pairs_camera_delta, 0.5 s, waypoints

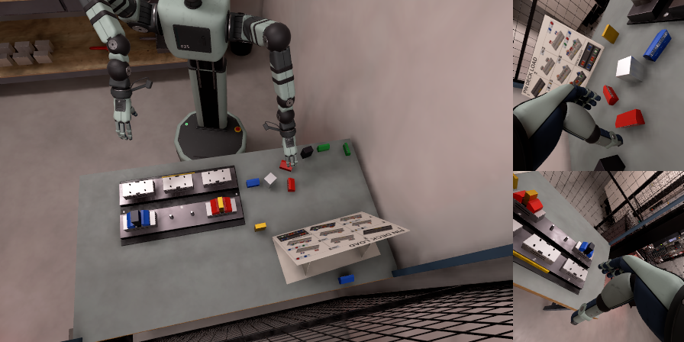R -448 -163 1082, -8 41 91, -7 91 -42, 81, tips 13 -10 103, 18 89 104, 3 90 105, -11 90 102. L 134 -62 1304, 9 39 92, -18 -90 40, 70, tips 12 2 104, 18 -81 106, 3 -80 106, -11 -81 102. Base. Camera 2129, 8 -41 -91

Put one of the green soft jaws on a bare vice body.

R: position x=+0 y=+0 z=+0 | L: position x=+186 y=-42 z=+46 rotation rx=+1.1 ry=+6.1 rz=-2.1 grip=-1 thumb thumb_x=+0 thumb_y=+0 thumb_z=+0 index index_x=+0 index_y=+0 index_z=+0 middle middle_x=+0 middle_y=+0 middle_z=+0 ring ring_x=+0 ring_y=+0 ring_z=+0 | base forward=+0 left=+0 turn_left=+0.0
